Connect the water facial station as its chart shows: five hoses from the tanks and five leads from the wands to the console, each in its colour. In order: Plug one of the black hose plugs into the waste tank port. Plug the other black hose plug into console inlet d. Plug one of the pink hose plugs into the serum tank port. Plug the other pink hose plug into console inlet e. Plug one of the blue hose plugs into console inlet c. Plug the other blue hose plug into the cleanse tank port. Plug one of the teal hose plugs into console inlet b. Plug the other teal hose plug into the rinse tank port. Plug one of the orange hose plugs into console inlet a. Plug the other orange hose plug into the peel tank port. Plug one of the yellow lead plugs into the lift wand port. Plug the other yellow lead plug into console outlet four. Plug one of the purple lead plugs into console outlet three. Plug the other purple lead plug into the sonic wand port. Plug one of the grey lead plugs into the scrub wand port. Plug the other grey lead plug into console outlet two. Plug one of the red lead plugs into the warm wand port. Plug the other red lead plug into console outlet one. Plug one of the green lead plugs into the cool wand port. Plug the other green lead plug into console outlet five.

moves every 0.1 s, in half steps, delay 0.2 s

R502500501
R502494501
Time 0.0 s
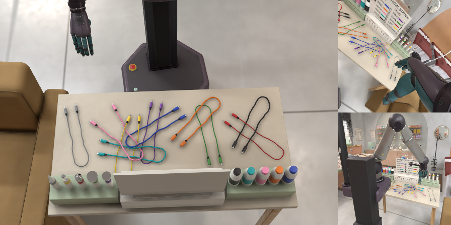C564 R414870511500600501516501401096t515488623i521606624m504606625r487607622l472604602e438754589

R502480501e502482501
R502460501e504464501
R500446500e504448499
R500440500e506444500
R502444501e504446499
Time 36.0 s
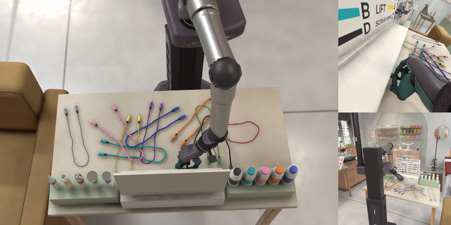C564 R513938398501594466400500497000t517537606i519559607m506545562r490542556l478541551e539804433

hold
hold
Rt502510495i502489495
Rt499500500i500499500
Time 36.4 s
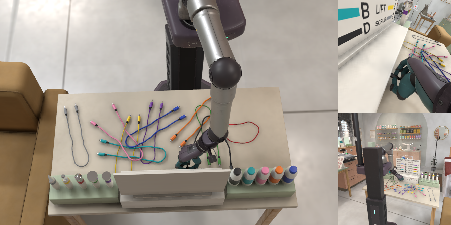C564 R513938398501594466400500497000t518537606i519559607m506545562r490542556l478541551e539804433

Rt500498500i500502500
Rt499496500i499504499
Rt500493500i499506499m500499503r500499502l500499501
Rt500493501i499506500m500499506r500497503l501497503
Rt500496500i500503500r500499506l501498505
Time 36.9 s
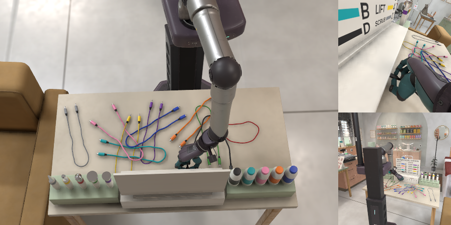C564 R513938399501594466400500497004t518534606i518561608m506545562r490542556l478541551e539803434

Ri500501500m500500506r500499504
R497488503m500500506r500500503
R497470508r500500502l500500502
R495452521r500500502
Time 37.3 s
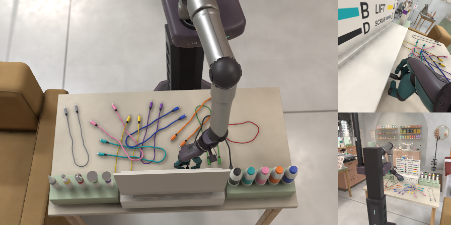C564 R513938399501594466400500497013t518528606i518567607m506544569r490540561l479539555e540803434

R490440545500504500500m500500501r500500502l500500502
R471440564500518500500r500500502l500500502e498438512
R443448571500538500500r500500502e478448507
R416458568498556499500e449460501
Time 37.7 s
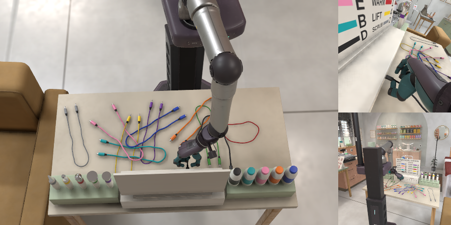C564 R512931402501594466400500497013t518528606i518567607m506544574r490540564l479539558e540797435

R400466560498568499500e425470497
R395470556500572500500
R396474554500572500500
R398476553500570500500
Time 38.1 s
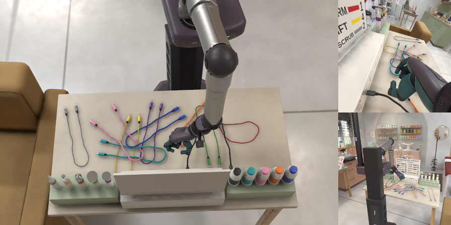C564 R500923413492594466403501525013t518528606i518567607m506544574r490540566l478539559e533788435

R398480553500570500500
R399488551500572500500
R398494553500572500500
R397502551499572502500
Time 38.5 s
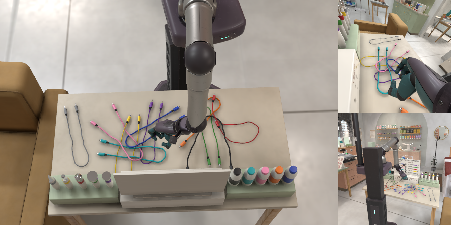C564 R482919422478594472422501563013t518528606i518567607m506544574r490540566l478539559e517785436

R397508551499570502500
R397516551499570502500
R397522552500570500500
R397526552500570500500
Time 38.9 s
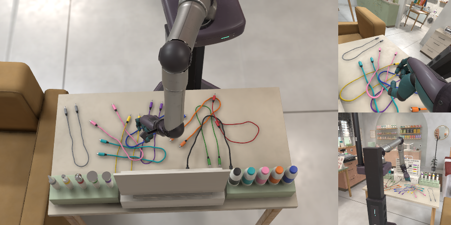C564 R464919431468593483455501590013t518528606i518567607m506544574r490540566l478539559e498787438

R397532552500572500500
R397536551499570502500
R398538549499570502500
R400540547499568502500e396586567
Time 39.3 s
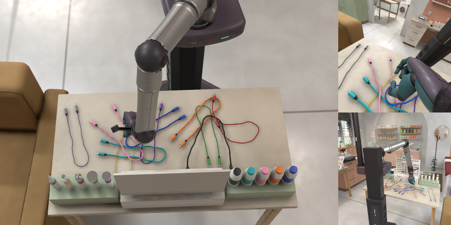C564 R446923440464593498496500600013t518528606i518567607m506544574r490540566l478539559e480795443

R405538547500566500500e398590578
R419534543500556500500
R439526534500542500500e444568561
R463516521499526502500e464548542
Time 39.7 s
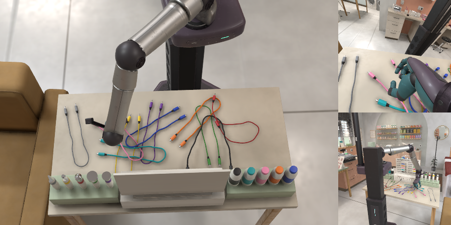C564 R428930448465593513537500593013t518528606i518567607m506544574r490540566l478539559e462809454

Re478526526
R494502506
hold
R501498503
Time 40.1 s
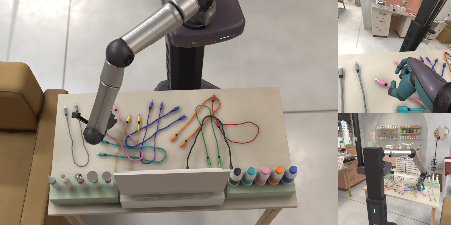C564 R420934453469593520555500584013t518528606i518567607m506544574r490540566l478539559e454818462

R502498501500500500500
hold
hold
R492506504498502495500
R481516506493502491500
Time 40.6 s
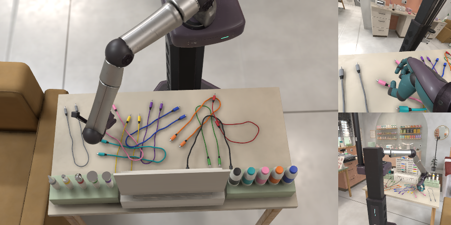C564 R420934453468593520555501584013t518528606i518567607m506544574r490540566l478539559e454819463

R466528507488504485500
R459538507485506482500
R465542509489504483500e489578538
R476544508491502488500
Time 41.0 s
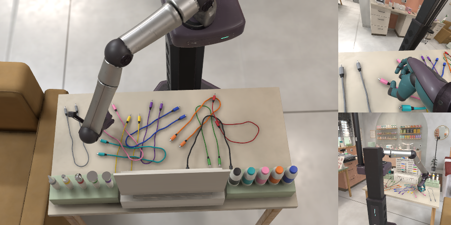C564 R417936453473595518556501583013t518528606i518567607m506544574r490540566l478539559e452822465

R489538507
R496528505
R499516502
hold
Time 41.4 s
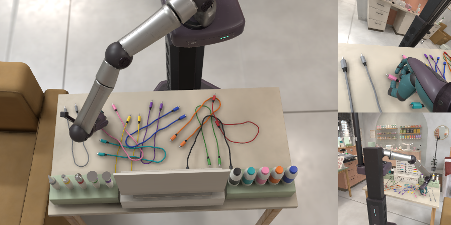C564 R412944454481597513558500582013t518528606i518567607m506544574r490540566l478539559e451835470

hold
hold
hold
hold
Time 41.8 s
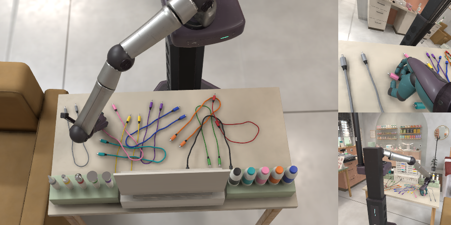C564 R412946454481597512558501582013t518528606i518567607m506544574r490540566l478539559e452838470

R504498501
R504498499
hold
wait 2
Rt500505500i500495500
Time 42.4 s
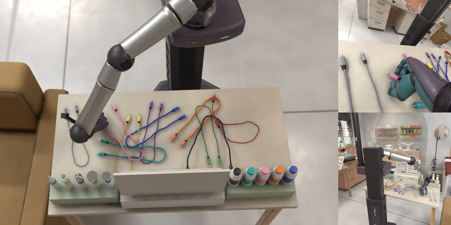C564 R412946454481597512558501582013t518528606i518567607m506544574r490540566l478539559e452838470

hold
Ri501495500
Ri501495500
Ri501495500
R501500503t500502500i500495500
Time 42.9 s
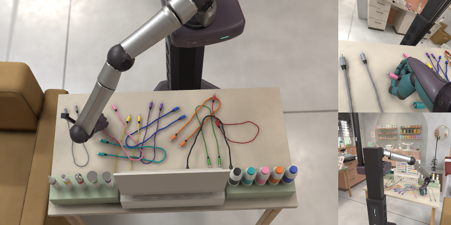C564 R412946454481597512558501582006t518532606i518562608m506544574r490540566l478539559e453838470

Rt500502498i500497498
R501502503t501510495i502491494m500500498r500500498l501501498
Rt502517490i503484489m500500497r500500497
Rt502518490i503483489m500500497r500500497l501500497
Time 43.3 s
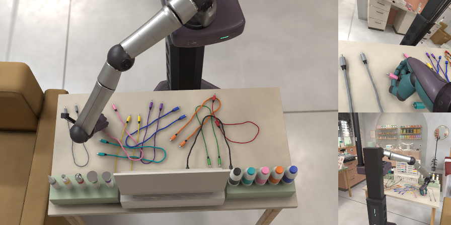C564 R412946454481597512558501582003t518533606i518558607m506544574r490540566l478539559e453838470

R502502501t503519490i503482489m500500497r500500497l500500498
Rt503519490m500500497r500500497l500500498
Rm500500497r500500497l500500498
R502504501m500500497r500500497l500501498
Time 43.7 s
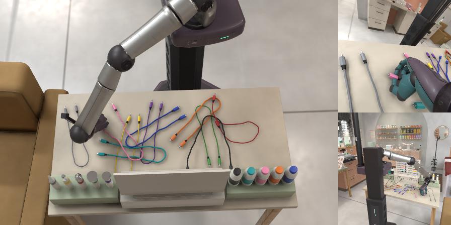C564 R412946454481597512558501582000t517535605i519557606m507544570r490540562l479540556e453838470

hold
R502502501m500500497r500501498l500501498
hold
hold
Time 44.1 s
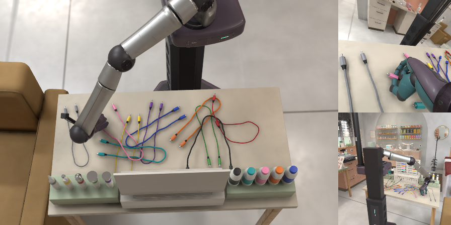C564 R412946454481597513557501582000t517535605i519557607m507544566r490540559l479541553e453839470

R504484499m500501498r499501499l500501499
R507464498
R515432488
R523408476501496503500t503519489r500501499l500500499
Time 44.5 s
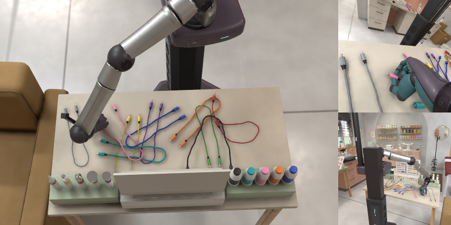C564 R413945453481597512557501582001t517535605i519557607m507545563r490541557l478541552e453838470

R534384463503490503500
R542368453504482506500
R548360449506476508500
R550360448506474508500e534368470
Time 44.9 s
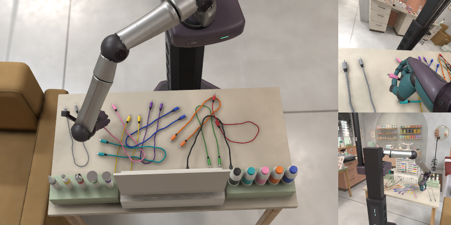C564 R416930449479597512554501584001t517535605i519557607m507545563r490542556l478542551e449821469

R552362448506472508500e544376471
R551360452506474508500
R551360452506474508500
R550360454504474508500
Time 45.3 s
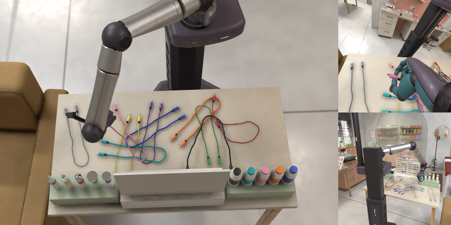C564 R424906439472595511540501591001t517535605i519557607m507545563r490542556l478542551e454798464

R548364453502474507500
R548370455502474505500
R545376457502476505500
R544382458501476503500
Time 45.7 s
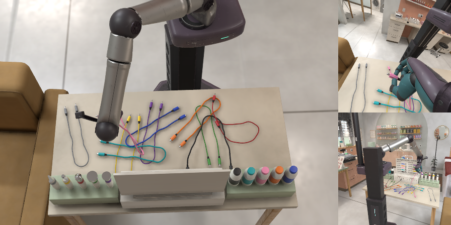C564 R433882431466594508525501597001t517535605i519557607m507545563r490542556l478542551e463779463

R542382460501478503500
R542384460501478503500
R542384460501478503500
R544384460499478502500
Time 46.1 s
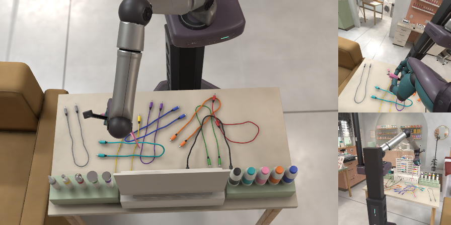C564 R440861423463593503511501599001t517535605i519557607m507545563r490542556l478542551e471766464

R546384461500478500500
R545384463500478500500
R543384462500478500500
R543382462500478500500
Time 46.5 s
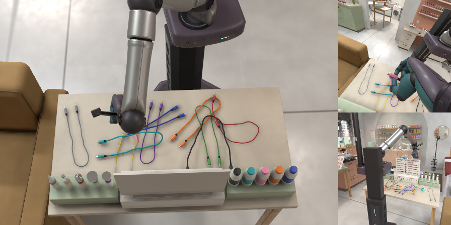C564 R447841416463593499498501600001t517535605i519557607m507545563r490542556l478542551e479757466

R544382460500478500500
R544382460500478500500
R543386462500478500500
R540394465500478500500
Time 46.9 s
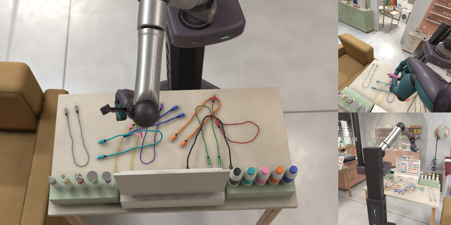C564 R455821408463593494485501599001t517535605i519557607m507545563r490542556l478542551e486751468

R531414473500482500500
R524438481500488500500
R514464490e518494496
hold
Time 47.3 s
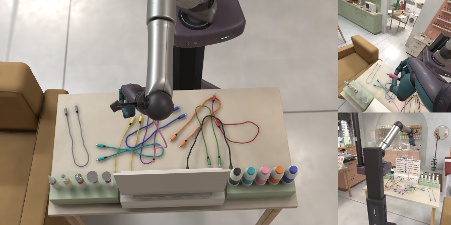C564 R461804402465593489473501596001t517535605i519557607m507545563r490542556l478542551e492747468

hold
R499498504
hold
hold
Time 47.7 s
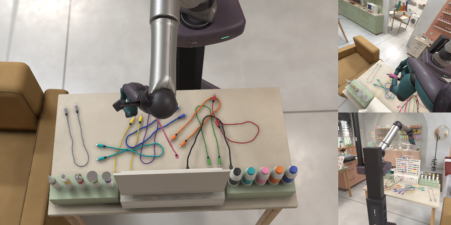C564 R462801401465593489471501596001t517535605i519557607m507545563r490542556l478542551e494747468

hold
hold
hold
R499498504
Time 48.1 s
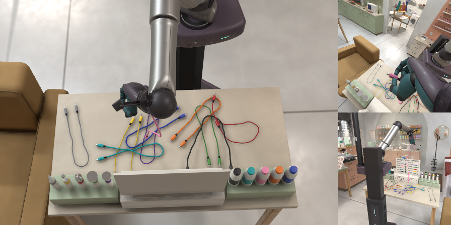C564 R462801401464593489471501596001t517535605i519557607m507545563r490542556l478542551e494746468

hold
Rt504519489i504481487r500501500
hold
hold
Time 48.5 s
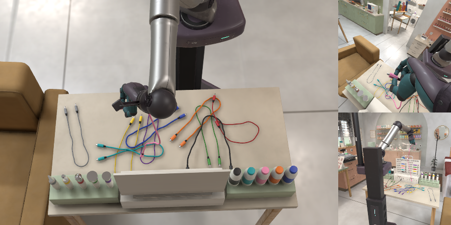C564 R462801401464593489471501596001t517535605i519557607m507545563r490542556l478542551e494746468

hold
hold
hold
hold
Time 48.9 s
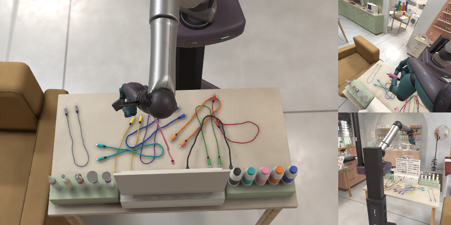C564 R462801401464593489471501596001t518535605i519557607m507545563r490543556l478542551e494746468

hold
hold
hold
hold
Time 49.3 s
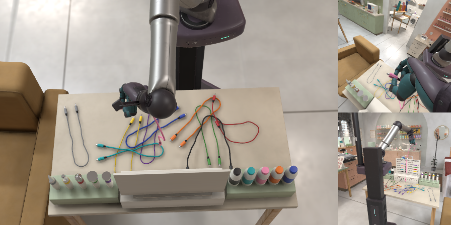C564 R462801401464593489471501596001t518535605i519557607m507545563r490543556l478542551e494746468

hold
hold
hold
hold
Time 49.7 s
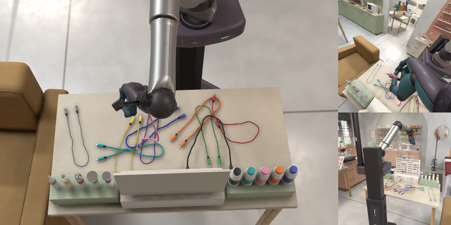C564 R462801401464593489471501596001t518535605i519557607m507545563r490543556l478542551e494746468

hold
hold
hold
hold
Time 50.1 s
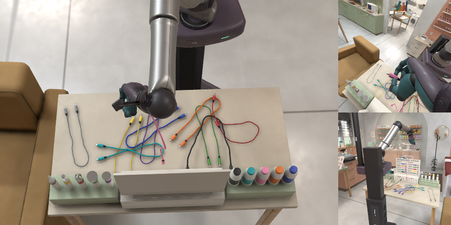C564 R462801401464593489471501596001t518535605i519557607m507545563r490543556l478542551e494746468

hold
hold
hold
hold
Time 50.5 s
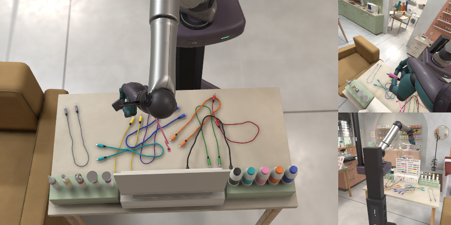C564 R462801401464593489471501596001t518535605i519557607m507545563r490543556l478542551e494746468

hold
hold
hold
hold
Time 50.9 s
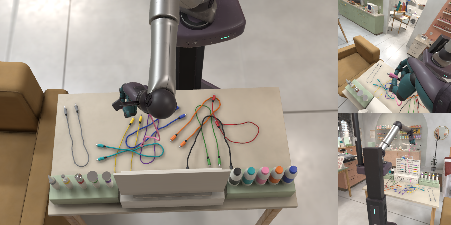C564 R462801401464593489471501596001t518535605i519557607m507545563r490543556l478542551e494746468

hold
hold
hold
hold
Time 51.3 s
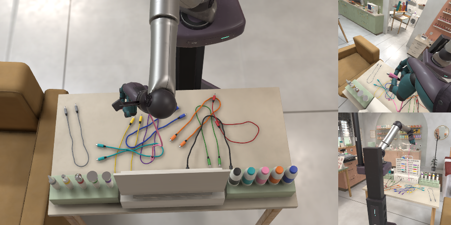C564 R462801401464593489471501596001t518535605i519557607m507545563r490543556l478542551e494746468

hold
hold
hold
hold
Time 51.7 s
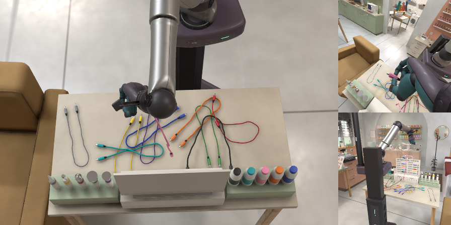C564 R462801401464593489471501596001t518535605i519557607m507545563r490543556l478542551e494746468

hold
hold
hold
hold
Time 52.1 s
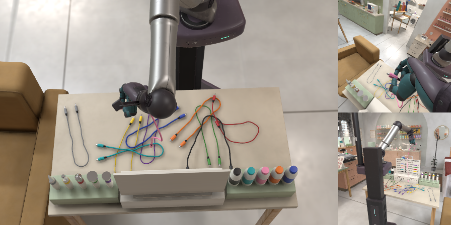C564 R462801401464593489471501596001t518535605i519557607m507545563r490543556l478542551e494746468

hold
hold
hold
hold
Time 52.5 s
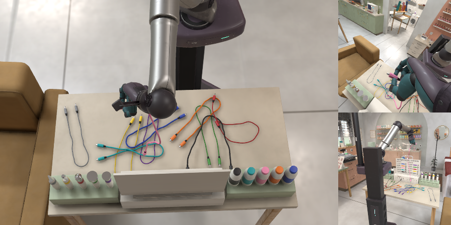C564 R462801401464593489471501596001t518535605i519557607m507545563r490543556l478542551e494746468

hold
hold
hold
Rt503519490
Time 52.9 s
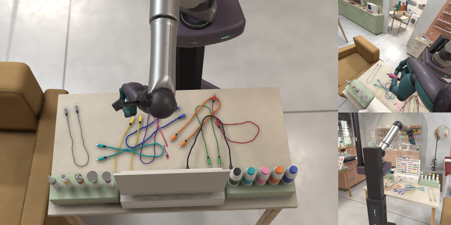C564 R462801401464593489471501596001t518535605i519557607m507545563r490543556l478542551e494746468

hold
hold
hold
hold
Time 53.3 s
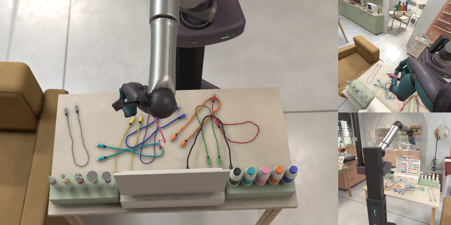C564 R462801401464593489471501596001t518535605i519557607m507545563r490543556l478542551e494746468

hold
hold
hold
hold
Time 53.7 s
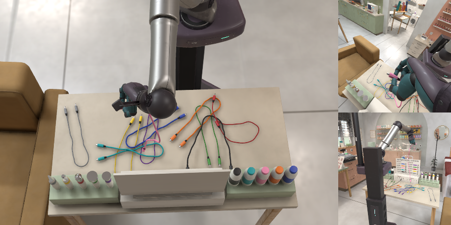C564 R462801401464593489471501596001t518535605i519557607m507545563r490543556l478542551e494746468

hold
hold
hold
hold
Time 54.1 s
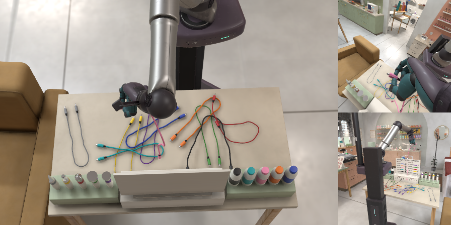C564 R462801401464593489471501596001t518535605i519557607m507545563r490543556l478542551e494746468

hold
hold
hold
hold
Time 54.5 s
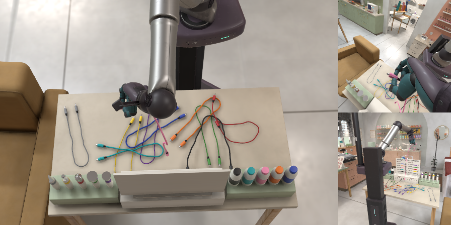C564 R462801401464593489471501596001t518535605i519557607m507545563r490543556l478542551e494746468

hold
hold
hold
hold
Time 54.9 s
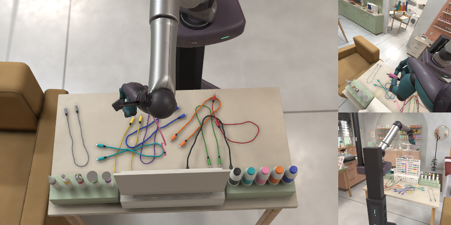C564 R462801401464593489471501596001t518535605i519557607m507545563r490543556l478542551e494746468

hold
hold
hold
hold
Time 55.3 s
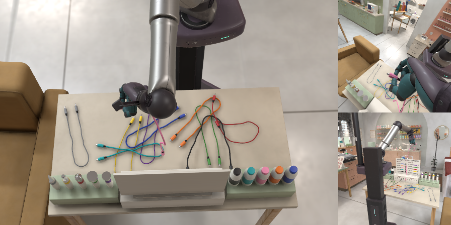C564 R462801401464593489471501596001t518535605i519557607m507545563r490543556l478542551e494746468

hold
hold
hold
hold
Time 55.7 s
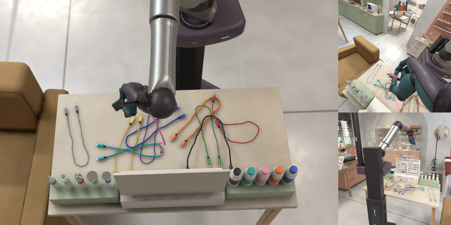C564 R462801401464593489471501596001t518535605i519557607m507545563r490543556l478542551e494746468

hold
hold
hold
hold
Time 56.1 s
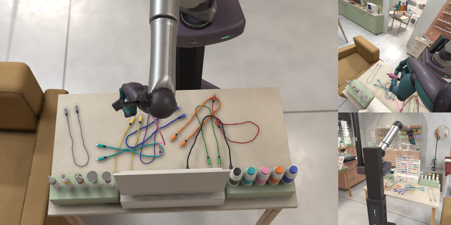C564 R462801401464593489471501596001t518535605i519557607m507545563r490543556l478542551e494746468

hold
hold
hold
hold
